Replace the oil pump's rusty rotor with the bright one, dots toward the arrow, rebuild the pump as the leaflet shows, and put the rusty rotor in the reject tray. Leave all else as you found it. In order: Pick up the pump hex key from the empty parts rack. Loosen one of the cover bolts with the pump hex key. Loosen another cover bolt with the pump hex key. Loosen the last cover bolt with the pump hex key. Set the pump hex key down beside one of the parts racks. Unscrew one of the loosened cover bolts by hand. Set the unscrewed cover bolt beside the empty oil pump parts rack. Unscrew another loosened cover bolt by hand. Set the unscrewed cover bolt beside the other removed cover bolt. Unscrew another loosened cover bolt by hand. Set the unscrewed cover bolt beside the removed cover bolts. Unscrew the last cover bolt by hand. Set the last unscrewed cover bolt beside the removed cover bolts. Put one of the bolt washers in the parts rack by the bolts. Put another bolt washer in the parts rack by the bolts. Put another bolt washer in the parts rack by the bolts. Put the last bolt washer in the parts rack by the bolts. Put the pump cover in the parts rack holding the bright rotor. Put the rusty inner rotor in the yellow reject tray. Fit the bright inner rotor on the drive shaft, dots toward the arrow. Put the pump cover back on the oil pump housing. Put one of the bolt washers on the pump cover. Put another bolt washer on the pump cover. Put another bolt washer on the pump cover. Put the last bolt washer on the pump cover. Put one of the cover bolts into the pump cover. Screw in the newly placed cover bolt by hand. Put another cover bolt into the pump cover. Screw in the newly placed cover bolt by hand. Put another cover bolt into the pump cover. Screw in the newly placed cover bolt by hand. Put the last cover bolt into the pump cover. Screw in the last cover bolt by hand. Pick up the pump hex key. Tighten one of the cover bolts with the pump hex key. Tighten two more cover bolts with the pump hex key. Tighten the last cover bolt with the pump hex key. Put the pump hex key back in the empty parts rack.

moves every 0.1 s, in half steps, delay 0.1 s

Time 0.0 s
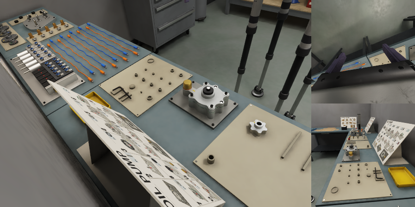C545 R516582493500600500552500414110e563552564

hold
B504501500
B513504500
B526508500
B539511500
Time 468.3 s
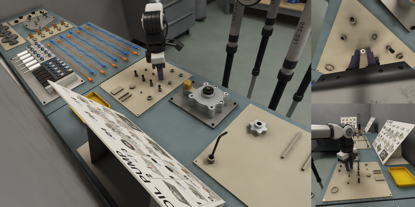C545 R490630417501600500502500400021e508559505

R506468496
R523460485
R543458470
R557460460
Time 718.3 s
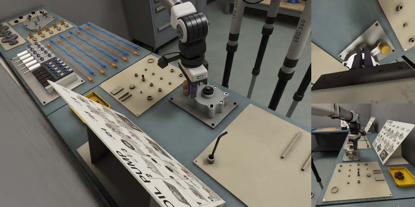C545 R516619375501600501483500599009e493542460

R498500498498606502500
R498500498500594500500
R498500498500574500500
R498500498500548500500
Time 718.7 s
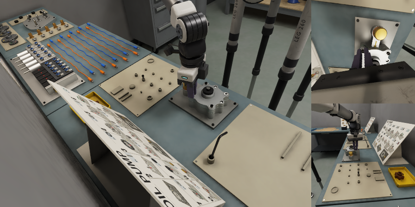C545 R516619375501600500553500585009e494538460

hold
R498500498500504502500
hold
hold
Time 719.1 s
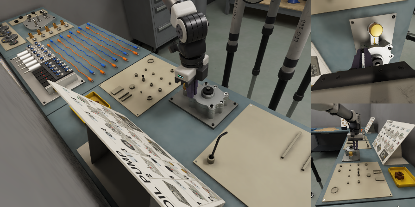C545 R516619375500600500566500576009e494536459

R498500498498498500507
hold
hold
hold
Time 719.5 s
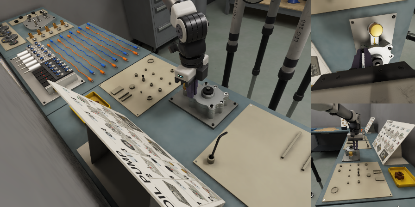C545 R516619375500600500565500576014e494536460

hold
R500500502500484500500
R500502502500460500500
R500502500500434500500
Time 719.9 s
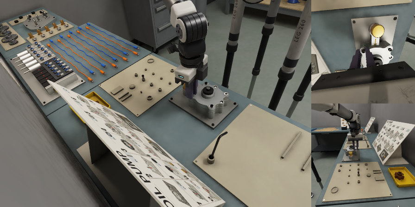C545 R516619375500600499558500581016e494536460

R500500500500410500500
R500498500500396500500e494524504
R500500500500394500500
R500500500500394500500
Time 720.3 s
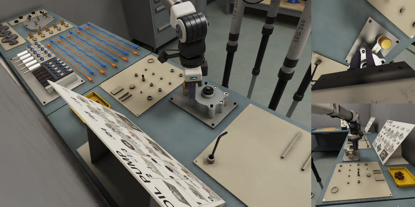C545 R516619375501600500494500600016e493540460

R500500500500394500500
R500500498500394500500
R500500498500392500500
R500500500500392500500
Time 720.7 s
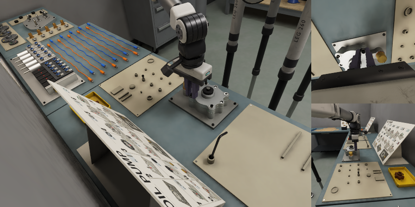C545 R516619375501600501424500565016e492544460

R500500500498394500500
R500500500498394500500
R500500500500394500500
R500500500500394500500
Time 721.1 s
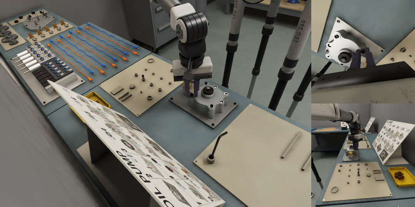C545 R516619375500600500401500490016e492547461

R500500500500392500500
R500500502500392500500
R500500502500394500500e496518500
R500500500500394500500
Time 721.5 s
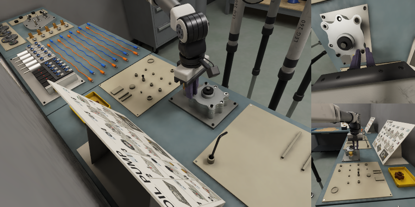C545 R516619375500600500439500421016e491550461

R500502500500394500500
R500502500500394500500
R500498500500392500500e500514500
R500500500500392500500
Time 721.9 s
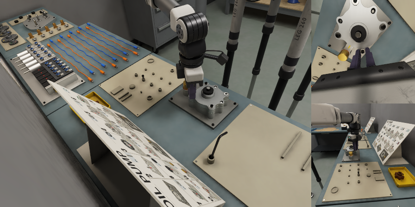C545 R516619375500600500514500401016e491553461

R500500500500394500500
R500500500500394500500
R500500500500394500500
R500500500500406500500
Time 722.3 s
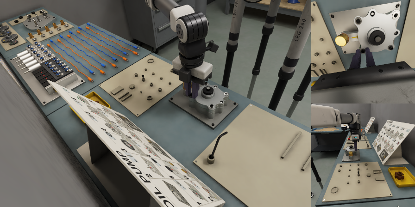C545 R516619375500600500581500442016e491555462

R500500500500424500500
R500500500500452500500
hold
hold
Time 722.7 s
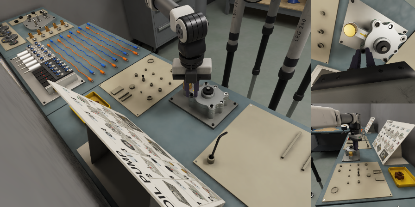C545 R516619375500600500599500486016e491556462

R500500500500500500494
hold
hold
hold
R500500500500500500497
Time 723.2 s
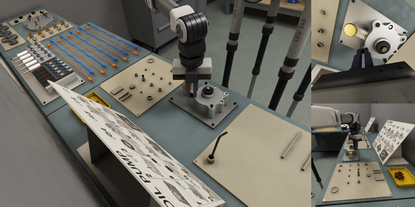C545 R516619375500600500599500486010e491556462

hold
R500500500500500500497
R500500500500516500500
R500500500500540500500e500502498
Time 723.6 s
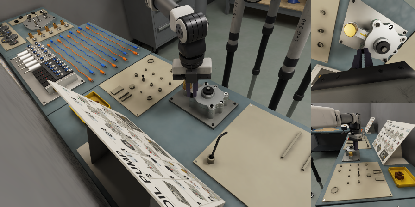C545 R516619375500600500599500485009e491556462

R500500500502566500500
R500500500502590500500
R500500500500602502500
R500500500500606502500
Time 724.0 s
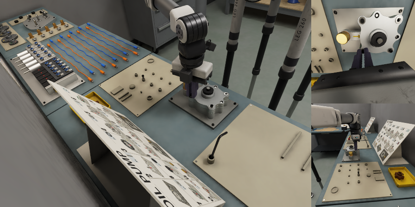C545 R516619375500600501576500435009e491555461

R500500498500608500500
R500500498500608500500
R502500498500606500500
R502500498498606500500
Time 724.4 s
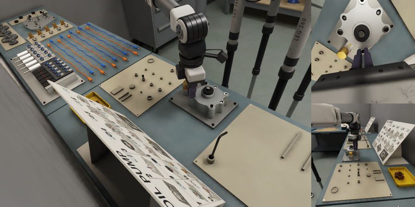C545 R516619375500600501505501400009e491553461

R502500498498606500500
R502500498500608500500
R502500498500608500500
R502500496498606500500
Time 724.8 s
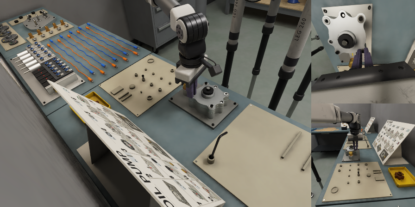C545 R516619375500600501432501427009e491550461

R502500496498606500500
R500500496500606500500e502496500
R500500496500588500500
R500502496498560500500
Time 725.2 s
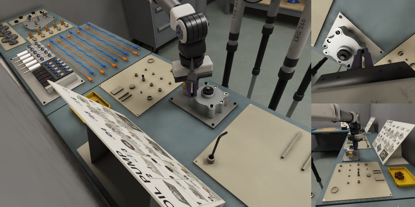C545 R516619375501600501400501496009e491548461

R500502496498542500500
R500502496498536500500
R500502498498536500500
R500502498498536500500
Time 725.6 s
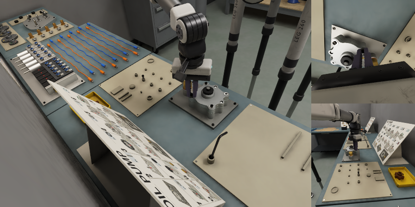C545 R516619375501600501404500529009e492547461

R500502498500536500500
R500502498500534500500
R500502498500534500500
R500502498500536500504
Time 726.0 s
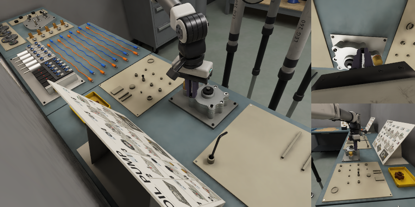C545 R516619375501600501415500553009e492546461

R500502498500536500500
R502502498498536500500
R500500500500492500500
hold
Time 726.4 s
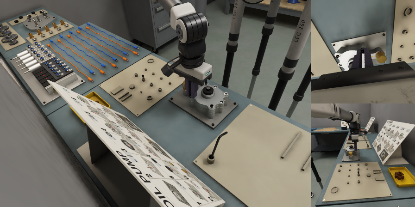C545 R516619375500600500430500571009e492544461

hold
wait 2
R500500500500498500515
R500500500500498500509
R500500500500500500500
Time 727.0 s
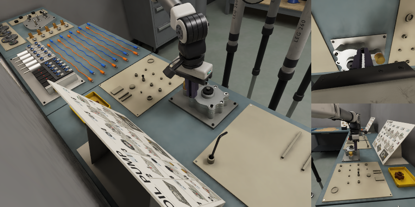C545 R516619375500600501423500564009e492545461

hold
hold
hold
hold
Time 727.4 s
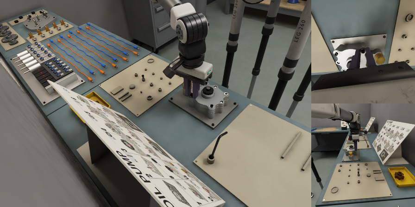C545 R516619375500600501423500564018e492545460

hold
R498484500500494500500
R496468502498486500500
R490470508498478500500
R485480515500472500500
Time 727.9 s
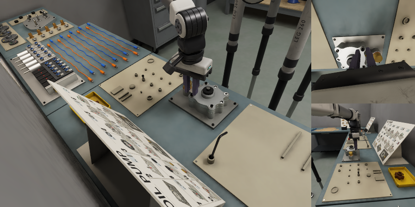C545 R515614375500600500419500558018e493543462

R483490517500468500500
R483498519500466500500
R483502521500466500500
R481500521500468500500
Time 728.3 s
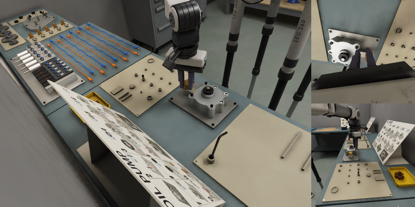C545 R512613379500600500407500537018e493544467

R479500519500466500500
R479500521500466500500
R479502521500466500500
R479502519500466500500
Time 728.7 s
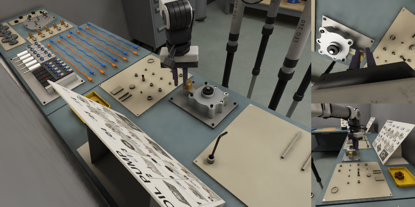C545 R507613384501600500401501512018e494545472

R479500517500468500500
R479500519500468500500
R481500521500466500500
R481500521500466500500
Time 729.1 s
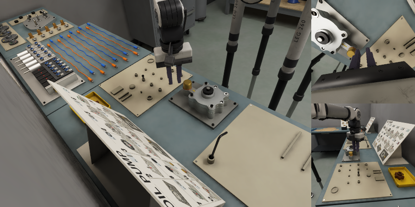C545 R503613388501600500401501486018e495547477

R481500519500466500500
R481500519500468500500
R481502519500468500500
R479502519500466500500
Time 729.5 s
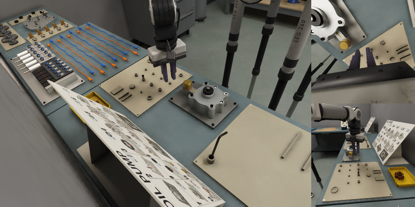C545 R498613392501600500408501462018e496549482

R479502519500466500500
R479500519500466502500
R477500521500466502500
R477500521500466500500
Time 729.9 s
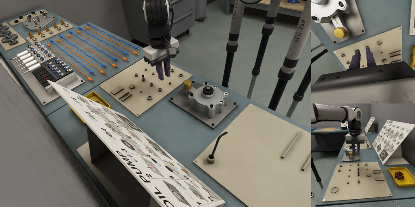C545 R494613396500600500421500439018e498550486

R479500521502468500500
R479500521502468500500
R479500519500466500500
R479500519500466500500
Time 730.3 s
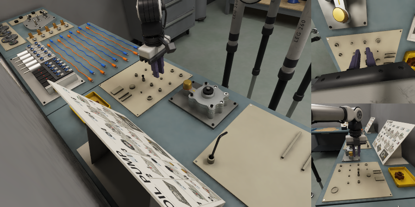C545 R489613401500600501438501421018e499551490

R479500521500466500500
R481500521500466500500
R481500521500466500500e507514516
R479500521500468500500
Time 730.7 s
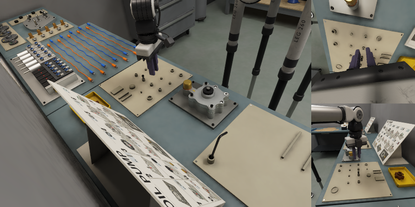C545 R484613405500600500461500408018e501553494

R473504525500468500500
R467508529500466500500
R461514535500466500500
R457518538500468500500
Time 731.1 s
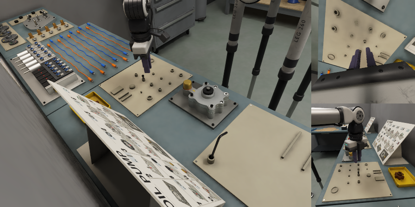C545 R478614411500600500485500401018e503555497

R463526533500474500500
R475532523500482502500
R486536511500490502500
R494534504
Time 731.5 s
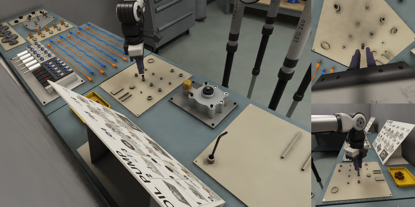C545 R471620417500600500503500400018e505559501

R500522500
hold
hold
hold
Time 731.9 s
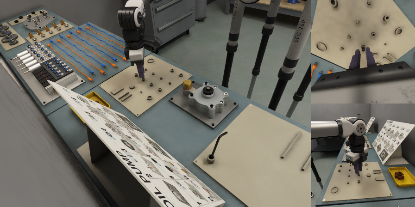C545 R471624417500600500503500400018e505561501

R500502500500500500503
R502506500
R502508500
R502506500
R502506498500500500495
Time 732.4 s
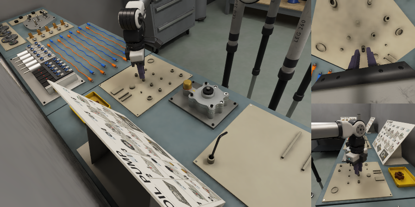C545 R471626417500600500503500400021e505562501

hold
hold
R500500500500500500505
hold
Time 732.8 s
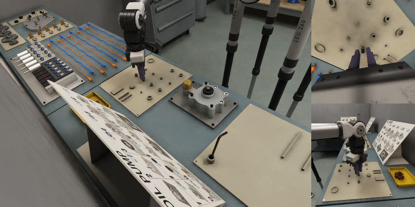C545 R471626417500600500503500400016e505562501

hold
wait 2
R500500500500500500494
hold
R500500500500500500497
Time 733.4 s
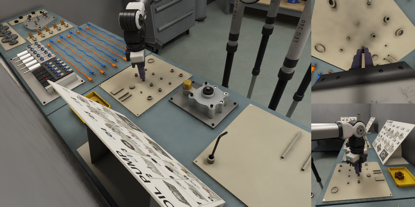C545 R471626417500600500503500400010e505562501

hold
R500500500500500500497
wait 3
R502484500
R506466500
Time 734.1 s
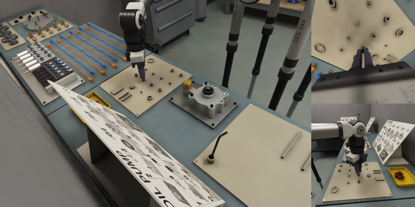C545 R472626417500600500503500400009e505562501

R520456491500492500500
R533458483500480498500
R545460474502472498500
R551464472500468500500
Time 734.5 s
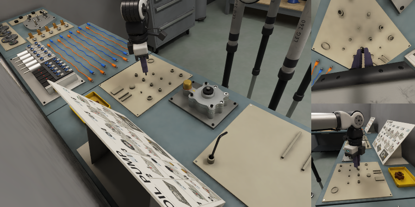C545 R477617415500600500513500401009e505558501

R551466472500468500500
R551470470500468500500
R547482470500466500500
R545492474500466498500
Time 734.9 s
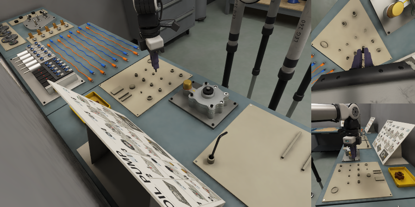C545 R488610408499600500537501407009e503554498

R547496474500468498500
R549496472500468500500
R547494474500466500500
R545494476500466500500
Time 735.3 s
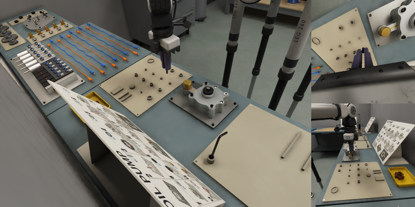C545 R498609402500600500559500419009e501553493

R545496476500468500500
R547496474500468500500
R547496474500466498500
R547496476500466498500
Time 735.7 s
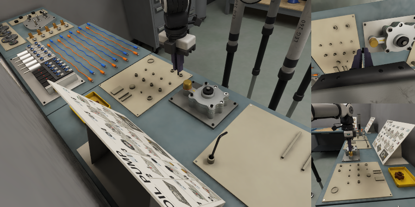C545 R508608397499600500577501437009e498553487

R543494476500468500500
R543494476500468500500
R543496476500466500500
R545496476500466500500
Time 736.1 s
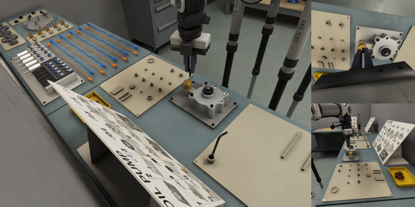C545 R518607392500600500591501458009e495552480

R549498476500468500500
R549500476500468498500
R549500470500466498500
R551498462500466500500
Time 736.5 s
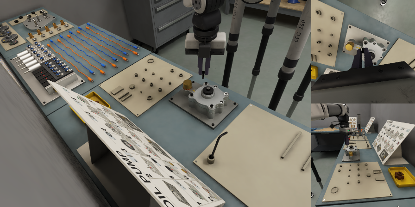C545 R529606387500600500598500482009e493552470

R554500454500468500500
R554504452498468500500
R547510458498470500500
R535516467500474500500
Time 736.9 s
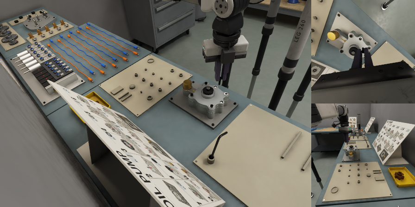C545 R540607377499600500600501507009e491552454

R519524481500480498500
R506528494500486498500
R500518500500492500500
hold
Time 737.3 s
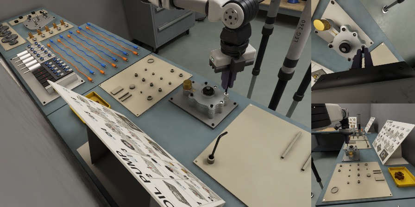C545 R544612374500600500598500521009e490554447

hold
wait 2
R502502500
R502504500
hold
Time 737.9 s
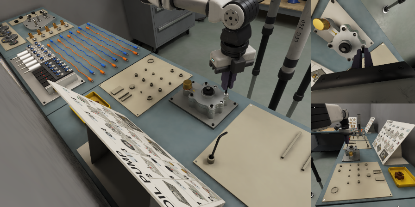C545 R544612374500600500598500521009e490555446

R500504502
R500504502
R500504500
R500504500
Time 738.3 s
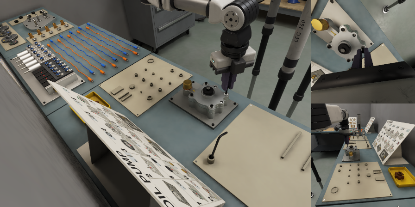C545 R544613374500600500598500521009e490555446

R500504500
R500504500
R500504500
R500504500
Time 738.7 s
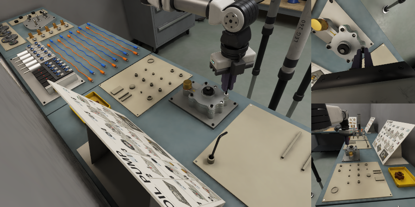C545 R544614374500600500598500521009e490556446

hold
R500504500
R500504500
R498504500
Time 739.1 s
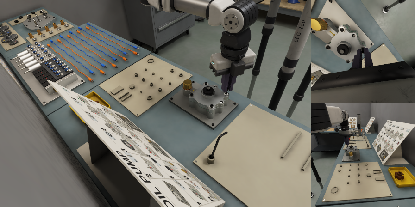C545 R544615374500600500598500521009e490556446

R498506500
R500506498
hold
R500504500
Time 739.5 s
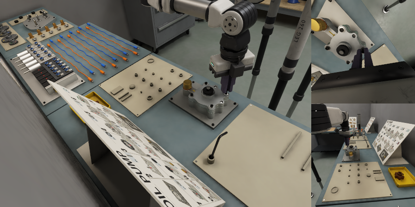C545 R544616374500600500598500521009e490556446

R500504500
R500504500
R500504500
R500506500
